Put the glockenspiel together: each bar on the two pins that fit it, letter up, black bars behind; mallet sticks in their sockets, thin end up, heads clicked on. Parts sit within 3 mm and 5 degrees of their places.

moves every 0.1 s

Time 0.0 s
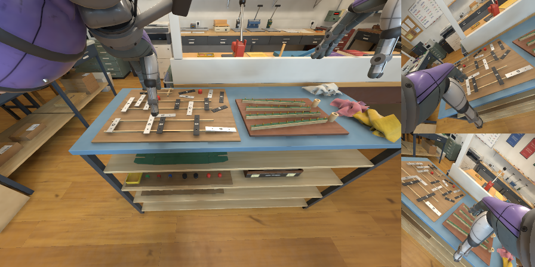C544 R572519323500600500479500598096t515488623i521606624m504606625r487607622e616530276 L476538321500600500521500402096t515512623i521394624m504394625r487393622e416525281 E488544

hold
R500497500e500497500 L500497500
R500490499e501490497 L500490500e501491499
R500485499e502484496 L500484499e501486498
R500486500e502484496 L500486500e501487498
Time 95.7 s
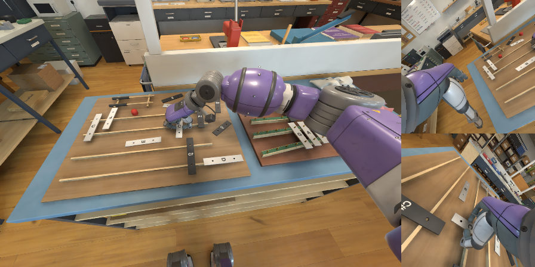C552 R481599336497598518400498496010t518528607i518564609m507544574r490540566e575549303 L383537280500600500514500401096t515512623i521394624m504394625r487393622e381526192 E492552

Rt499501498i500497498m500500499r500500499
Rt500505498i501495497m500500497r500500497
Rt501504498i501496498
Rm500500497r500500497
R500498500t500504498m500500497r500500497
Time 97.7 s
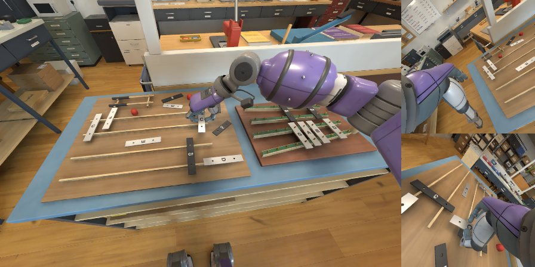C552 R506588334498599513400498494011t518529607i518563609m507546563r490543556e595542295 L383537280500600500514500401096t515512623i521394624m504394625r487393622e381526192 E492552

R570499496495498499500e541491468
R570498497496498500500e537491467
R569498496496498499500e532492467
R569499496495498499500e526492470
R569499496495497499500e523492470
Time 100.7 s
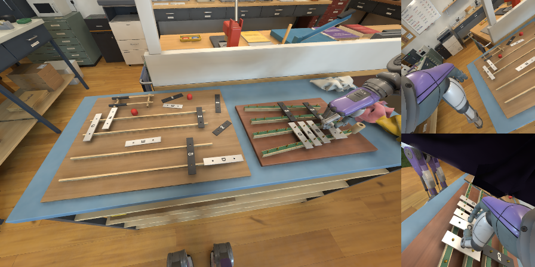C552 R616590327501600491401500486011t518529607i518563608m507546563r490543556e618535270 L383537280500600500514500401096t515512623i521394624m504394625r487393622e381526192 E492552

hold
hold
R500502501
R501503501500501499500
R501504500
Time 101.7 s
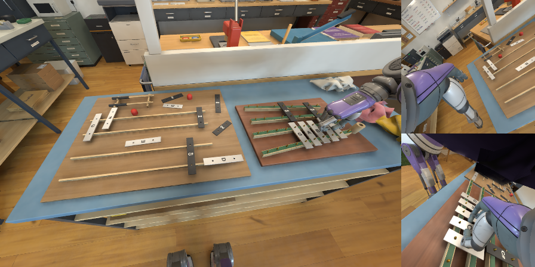C552 R616593327501600491401500487011t518529607i518563608m507546563r490543556e618536270 L383537280500600500514500401096t515512623i521394624m504394625r487393622e381526192 E492552

hold
R500501500
hold
hold
Rt500503498i500496498
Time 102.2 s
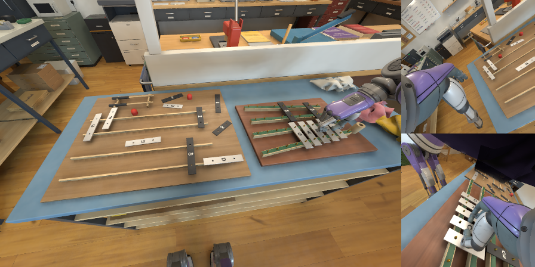C552 R616594327501600491401500487011t518529607i518563608m507546563r490543556e618536270 L383537280500600500514500401096t515512623i521394624m504394625r487393622e381526192 E492552

R500499500t499500500i500499500
R500498500t500499500i500501500
R500497500t500498500i500502500
R500494500t500497500i500503500
R500491500t500496500i500505500m500499505r500498504
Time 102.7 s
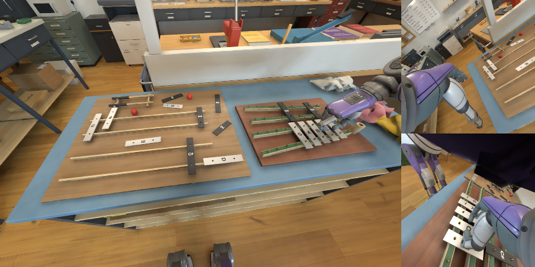C552 R616592327502600492401500487014t517526607i518566608m507545563r490543556e618536270 L383537280500600500514500401096t515512623i521394624m504394625r487393622e381526192 E492552

R500487500t500498499m500499506r500497506
R498486500i499502499m500500506r500497507
R489485498m500500506r500499506
R476486495m500499505
R458491492501500500500r500501502
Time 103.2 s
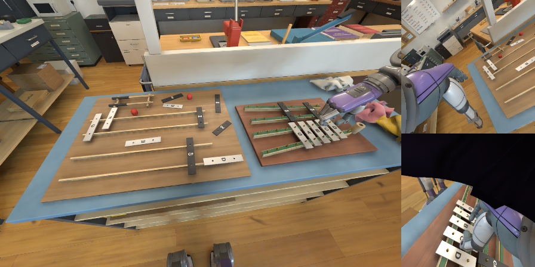C552 R609585326502600492401501487017t517525606i517568608m507544573r490540565e620533267 L383537280500600500514500401096t515512623i521394624m504394625r487393622e381526192 E492552

R443497489m500499502r500501501
R436501487501500501500
R432502487501501501500r500500501
R431503487502501501500
R431503487e499499503
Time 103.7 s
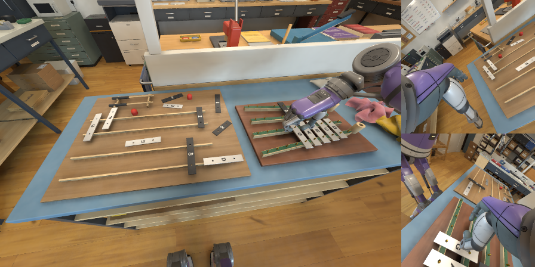C552 R576585320503600494401502488016t517525606i517568608m507543574r490540566e623533260 L383537280500600500514500401096t515512623i521394624m504394625r487393622e381526192 E492552

R432503487501500502500
R431503487501501502500
R431504486501501502500
R431503487502501501500
R430502487502500501500
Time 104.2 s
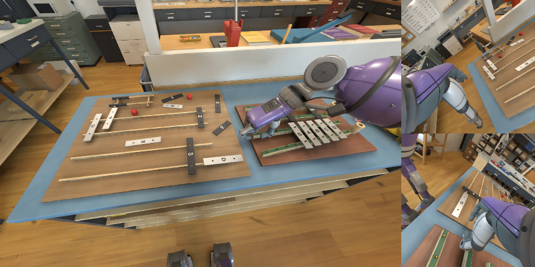C552 R542587313502600496401501489016t517525606i517568608m507543574r490540566e619536269 L383537280500600500514500401096t515512623i521394624m504394625r487393622e381526192 E492552

R431502487502500501500e476510535
R432503487e472509537
R432503487502501501500e466510539
R433503487e460512539
R436503488e457511536
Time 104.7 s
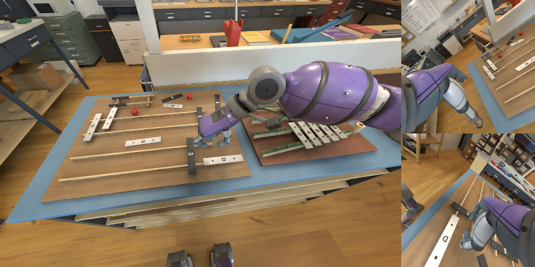C552 R507588307501600499401501490016t517525606i517568608m507543574r490540566e603541288 L383537280500600500514500401096t515512623i521394624m504394625r487393622e381526192 E492552

R446506490501500501500e460510529
R461508493502500501500
R479507496
hold
hold
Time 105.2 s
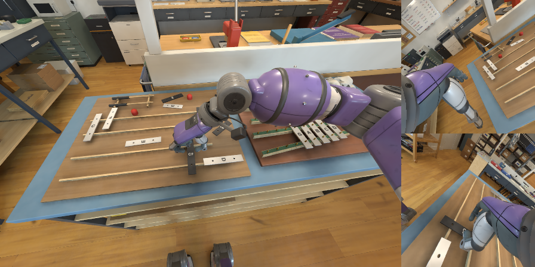C552 R494591304501600500401501490016t517525606i517568608m507543574r490540566e590545297 L383537280500600500514500401096t515512623i521394624m504394625r487393622e381526192 E492552

hold
R500508501
R501516501
R501517500499501500500
R501512501
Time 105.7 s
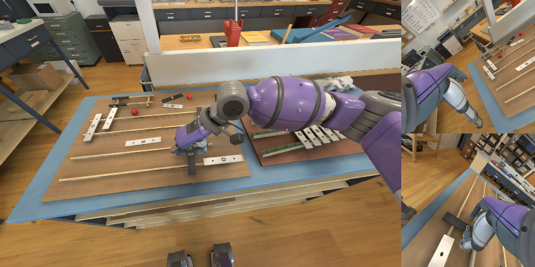C552 R494596304500600499400500490016t517525606i517568608m507543574r490540566e590547296 L383537280500600500514500401096t515512623i521394624m504394625r487393622e381526192 E492552

R500510500
R500509500
hold
R500502500
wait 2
Rt500505500i500495500
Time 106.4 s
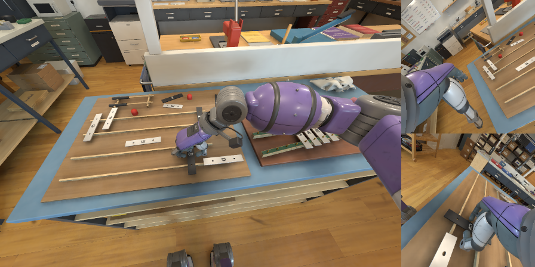C552 R494599304500600500400500490016t517525606i517568608m507543574r490540566e590549296 L383537280500600500514500401096t515512623i521394624m504394625r487393622e381526192 E492552

hold
Ri500495500
Rt500502500i501495500
Rt500499499i500498499
Rt500501498i501497498m500500498r500500498
R500498500m500500497r500500497
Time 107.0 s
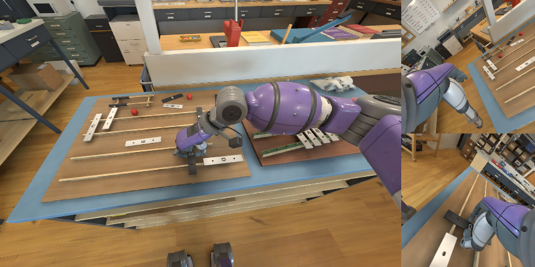C552 R494599304500600500400500490011t517528606i518563607m507543574r490540566e590549296 L383537280500600500514500401096t515512623i521394624m504394625r487393622e381526192 E492552

R500493500t501505499i501496499m500500497r500500497
R500488500i500495498m500500497r500500497
R500486500t500505499i500494498m500500497r500500497
R500488500t500506497i501493497m500500497r500500497
hold
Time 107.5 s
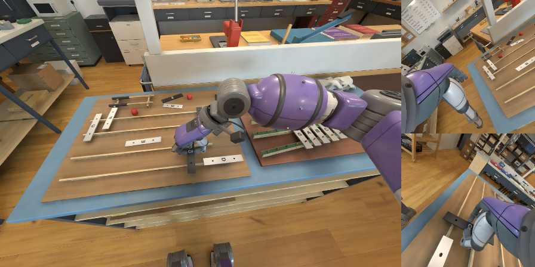C552 R494594304500600500400500490010t518529607i518563608m507543569r490540561e590547296 L383537280500600500514500401096t515512623i521394624m504394625r487393622e381526192 E492552

Rt500508497i501492497m500500497r500501497
hold
Rm500500497r500501498
R505498504
R513494511500499500500t500508496m500501498r500501498
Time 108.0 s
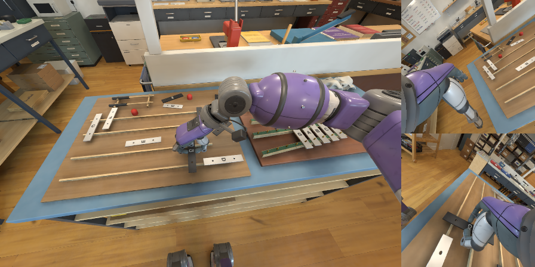C552 R495593305500600499400500490009t518529607i518563608m507543565r490542557e591547296 L383537280500600500514500401096t515512623i521394624m504394625r487393622e381526192 E492552

R526492520499499500500
R537493529499499500500
R546495536498499500500e523490485
R549496538498498500500e519490487
R550496539498498499500
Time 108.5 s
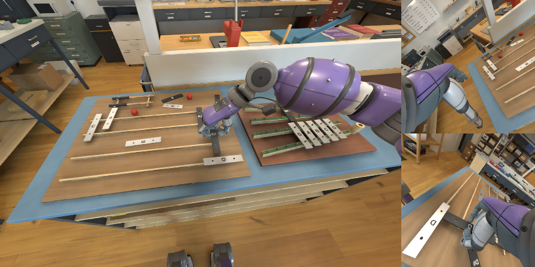C552 R516590321500600497401500488010t518529607i518563609m507544563r490542556e601542290 L383537280500600500514500401096t515512623i521394624m504394625r487393622e381526192 E492552

R551497539498498499500
R551497539498499499500
R551497539498499499500
R549497538498499499500
R548497538499498499500e493494508
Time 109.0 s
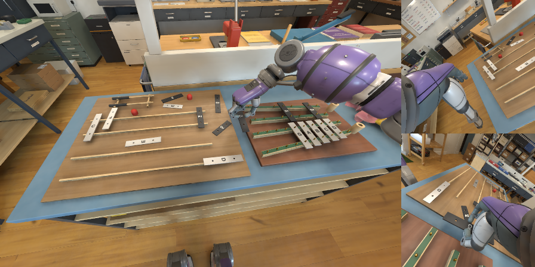C552 R542588341500600493401499485010t518529607i518563609m507544563r490542556e603541288 L383537280500600500514500401096t515512623i521394624m504394625r487393622e381526192 E492552

R541500533499498499500
R533502526
R521504516
R509503507
R501501502
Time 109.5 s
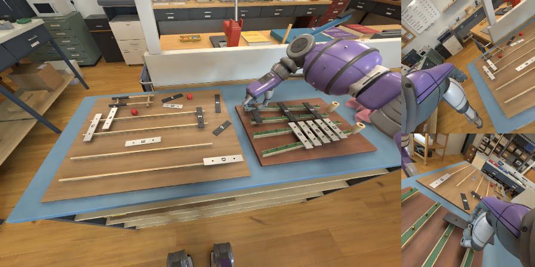C552 R554589350501600492401499484010t518529607i518563609m507544563r490542556e599540292 L383537280500600500514500401096t515512623i521394624m504394625r487393622e381526192 E492552

hold
R500500500500500499500
R500501500
R500503500499500499500
R500505500
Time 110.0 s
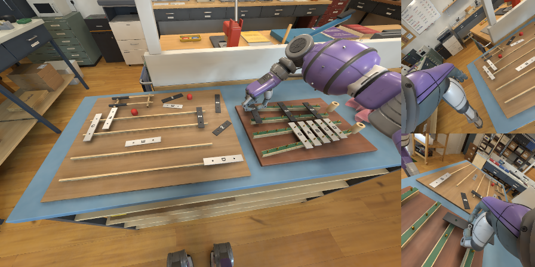C552 R554590350502600492401501484010t518529607i518563609m507544563r490542556e599540292 L383537280500600500514500401096t515512623i521394624m504394625r487393622e381526192 E492552

R500506500
R500506500
R500506500
R500506500
R500505501
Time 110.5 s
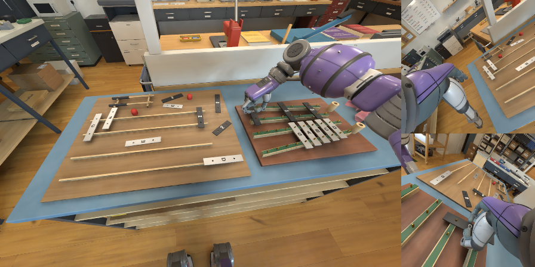C552 R554593350502600492401501484010t518529607i518563609m507544563r490542556e598541292 L383537280500600500514500401096t515512623i521394624m504394625r487393622e381526192 E492552

R500504500
hold
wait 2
Rt500504498i501495498
R500499500t501500500i500499500
Rt500499500i500501500
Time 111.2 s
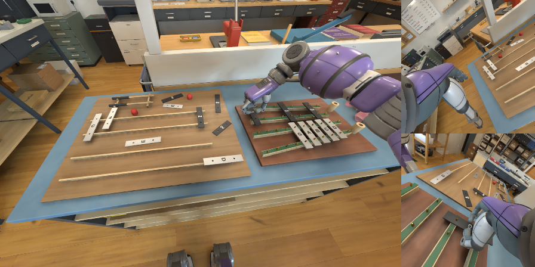C552 R554594350502600492401501484010t518529607i518563609m507544563r490542556e598542292 L383537280500600500514500401096t515512623i521394624m504394625r487393622e381526192 E492552

R500497500t500498500i500502500
R500494500t499497500i499503500
R500490500t499496499i499505499m500499505r500499504
R500487500t499498499m500500506r500498506
R498486500i500502499m500500506r500498506
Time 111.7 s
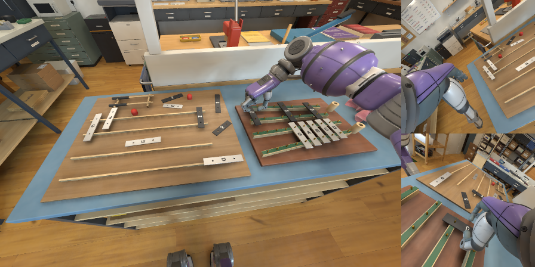C552 R554590350502600492401501484016t517525606i517568608m507543568r490541559e598541292 L383537280500600500514500401096t515512623i521394624m504394625r487393622e381526192 E492552

R488486500500501500500m500500506r500499506
R475487499e496494503
R457493499502502501500r500500503e491497508
R444500498503502501500e486501510
R435505497503502501500m499500501e481506511
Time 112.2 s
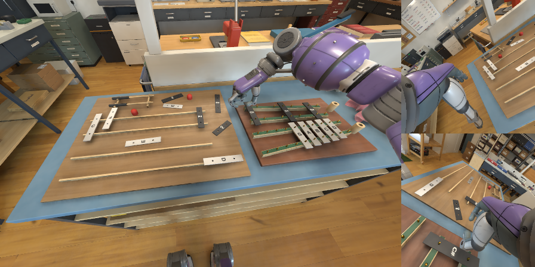C552 R538586350502600494401501486016t517525606i517569608m507543573r490540566e595539295 L383537280500600500514500401096t515512623i521394624m504394625r487393622e381526192 E492552

R434506497503503501500e476506514
R433507496503503501500e473505515
R438507497504503501500
R449508498
R462510498502501501500
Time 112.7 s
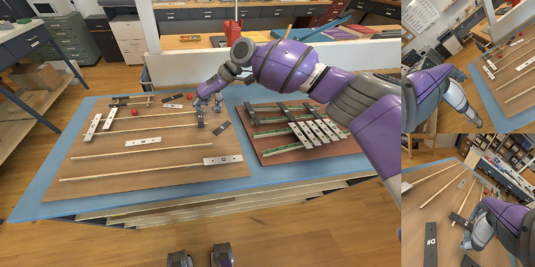C552 R507589348501600499400501490016t517525606i517569608m506543574r490540566e581542303 L383537280500600500514500401096t515512623i521394624m504394625r487393622e381526192 E492552

R480507499
hold
hold
hold
R500508501501500500500
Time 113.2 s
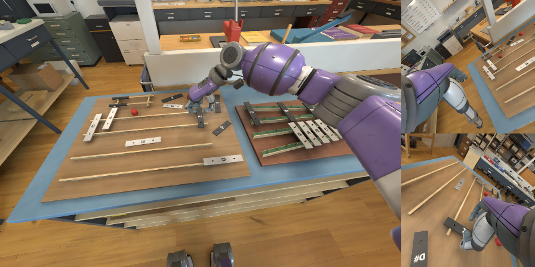C552 R502591348500600499400500491016t517525606i517569608m506543574r490540566e578543303 L383537280500600500514500401096t515512623i521394624m504394625r487393622e381526192 E492552

R500515501
R500517500501500500500
R501512500
R501510500
R500509500
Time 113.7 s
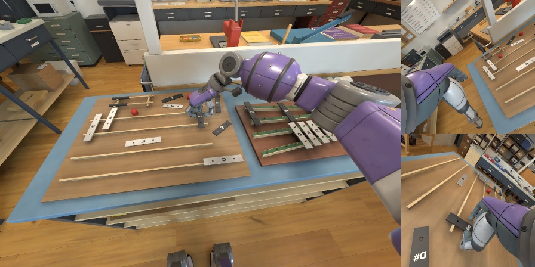C552 R502597349500600501400500491016t517525606i517569608m506543574r490540566e578546303 L383537280500600500514500401096t515512623i521394624m504394625r487393622e381526192 E492552

hold
R500502500
hold
hold
Rt500505500i500495500
hold
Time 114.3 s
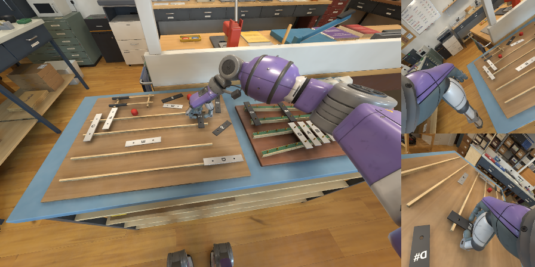C552 R502599348500600501400500491013t517527606i517566608m506543574r490540566e578547303 L383537280500600500514500401096t515512623i521394624m504394625r487393622e381526192 E492552

Ri501495500
Ri501495500
Rt500498499i500498499
Rt500501499i500497498m500500498r500500498
R500498500m501500497r500500497
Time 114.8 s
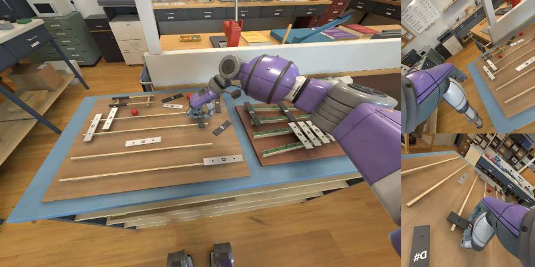C552 R502599348500600501400500491010t517528606i518563607m506543573r490540565e578547303 L383537280500600500514500401096t515512623i521394624m504394625r487393622e381526192 E492552

R500493500t501504499i501497499m501500497r500500497
R500488500t501505498i501495498m500500497r500500497e502490502
R500486500i501494498m500500497r500500497e502490502
R500488500t500506498i501493498m500500497r500500497
hold
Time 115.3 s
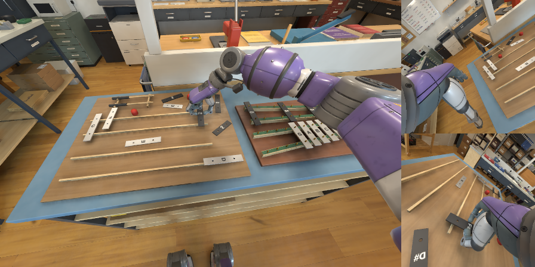C552 R502593348500600501400500491010t518529607i518563608m507543568r490540560e579544303 L383537280500600500514500401096t515512623i521394624m504394625r487393622e381526192 E492552

Rt500507497i501492497m500500497r500501498
hold
Ri501492496m500500497r500501498
R506497500
R517492501
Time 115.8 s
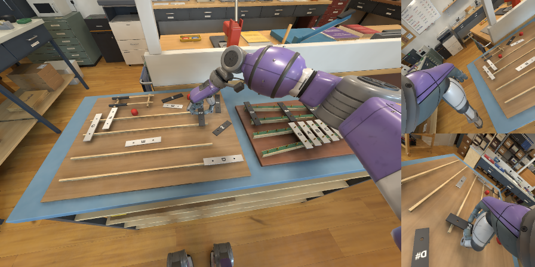C552 R503593348500600501400500491010t518529607i518563609m507543564r490541557e579544303 L383537280500600500514500401096t515512623i521394624m504394625r487393622e381526192 E492552

R534489502499500500500m500501499r500501499
R550492502498499500500
R561495503498499500500
R566497503498499500500m500501499r499501499e532494482
R568497503498498500500e528493483
